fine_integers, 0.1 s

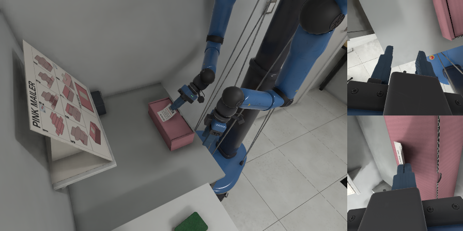R 392 -44 126, 76 1 -65, -65 -1 -76, 0. L 376 215 181, 28 1 -96, -52 -84 -16, 42. Base. Camera 772 572 875, -35 -56 -75, -89 45 8
39177,-4355,12614,-17224,17008,-7787,0,37621,21545,18138,-28974,8633,-4030,4239,0,0,0

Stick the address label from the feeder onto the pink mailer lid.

39856,-4270,13390,-18573,18321,-6201,0,37675,21603,18098,-28982,8633,-4026,4239,1,-3,-1
